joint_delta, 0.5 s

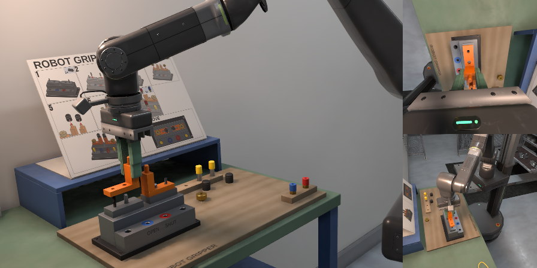R joints -38 51 58 0 71 141, 599 333 1016, 0 0 -100, 97 -23 0, 23. Torso joints 515. Base. Camera -28 998 1308, 55 -80 -25, -83 -55 -6

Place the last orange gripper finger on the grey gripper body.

R500509507500483500477 B500500500
